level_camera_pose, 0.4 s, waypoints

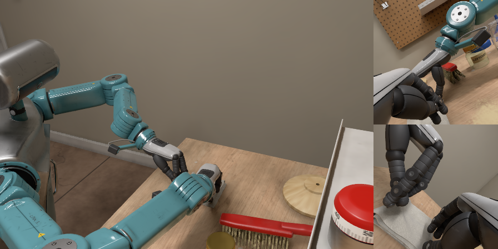R 35 613 744, 16 91 37, 37 -41 84, 14, tips 13 31 125, 21 60 125, 4 60 125. L -55 593 753, 27 89 -37, -86 39 32, 0, tips 14 -59 120, 23 -46 124, 5 -40 122. Camera 642, -2 48 88, 100 5 0
R509653436516591537537459584014t500500500i500500500m500500500 L486648438527589463414539532000t500500500i500500500m500500500

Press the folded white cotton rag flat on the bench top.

R509651436517592536538460584012t502503500 L487643446526589463413538532000t501516505i499496501m499490504
